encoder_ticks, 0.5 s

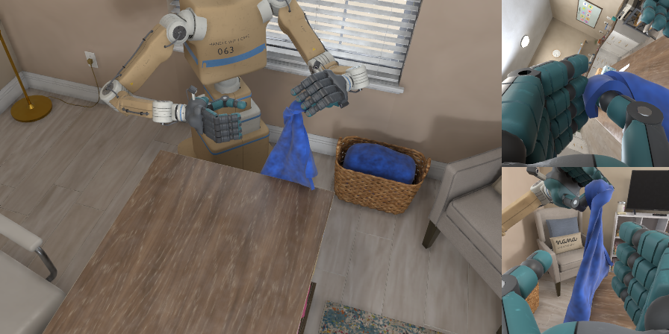R joints 16 60 112 128 -35 33, 585 -222 1048, 57 82 4, 82 -57 1, 88, tips 0 -60 180, 43 53 184, 14 53 184, -14 53 184, -43 53 184. L joints 66 16 64 100 -65 -31, 735 -52 1155, 22 -97 10, -39 -18 -90, 0, tips 0 18 181, 43 -7 184, 14 -7 184, -14 -7 184, -43 -6 184. Torso joints 366. Camera 1728 -751 2145, -61 31 -73, 45 89 0
2227,2725,3319,3501,1650,2420,88,0,-60,180,43,53,184,14,53,184,-14,53,184,-43,53,184,2796,2229,2779,3184,1313,1695,0,0,18,181,43,-7,184,14,-7,184,-14,-7,184,-43,-6,184,366

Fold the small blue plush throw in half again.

2228,2725,3319,3501,1650,2421,87,0,-58,180,43,54,184,14,55,183,-14,54,183,-43,54,184,2796,2229,2779,3185,1313,1695,1,0,-10,167,43,5,179,14,5,179,-14,5,179,-43,5,179,366
